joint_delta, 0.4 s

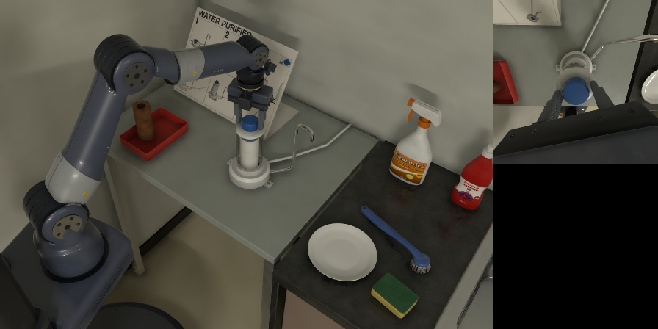R joints 29 43 60 0 77 150, 542 -263 211, 1 0 -100, 2 -100 0, 56. Torso joints 533. Camera -407 -650 1109, 64 27 -72, 39 -92 1

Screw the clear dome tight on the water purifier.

R500491485499523507524
